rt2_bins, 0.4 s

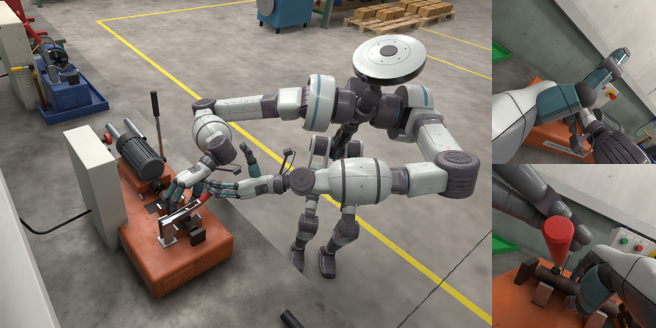R 636 -632 141, 48 -24 -85, 61 -60 52, 33, tips 21 30 153, 30 83 155, 6 83 155. L 555 -497 239, -55 -79 -27, -83 56 6, 58, tips 151 -44 45, 38 -119 155, 25 -126 152. Camera 1413 -373 986, -78 -5 -62, -12 99 6

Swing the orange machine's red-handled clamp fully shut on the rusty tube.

0 128 128 128 128 128 128 168 128 126 128 128 132 128 128 132 128 128 128 128 128 128 128 149 128 128 128 129 128 128 129 128 128
